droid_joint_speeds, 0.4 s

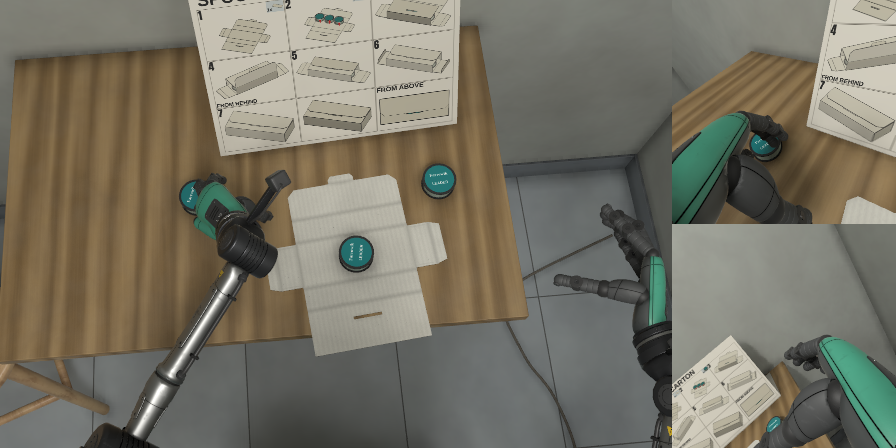R joints -25 16 44 134 -105 42 -138, 418 -368 252, 68 69 -26, 72 -69 5, 96, tips 15 -12 123, 21 106 124, 4 106 125, -13 107 122, -28 104 102. L joints 37 15 -39 93 -8 -82 97, 609 100 78, 35 -28 -89, -64 -77 -1, 81, tips 15 1 125, 24 -95 126, 7 -95 125, -10 -40 66, -21 -39 60. Torso joints 239. Base. Camera 125 1 1241, 34 -4 -94, -11 -99 0

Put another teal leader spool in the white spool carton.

[0.00, 0.00, 0.00, 0.00, 0.00, 0.00, 0.00, 0.00, 0.000, 0.000, 0.000, 0.000, 0.000, 0.000, 0.000, 0.000, 0.000, 0.000, 0.000, 0.000, 0.000, 0.000, 0.000, 0.13, 0.00, 0.21, -0.37, -0.10, 0.01, 0.18, 0.15, 0.000, 0.000, 0.000, 0.000, 0.000, 0.000, 0.000, 0.000, 0.000, 0.000, 0.000, 0.000, 0.000, 0.000, 0.000, -0.001, 0.000, 0.000, 0.000]
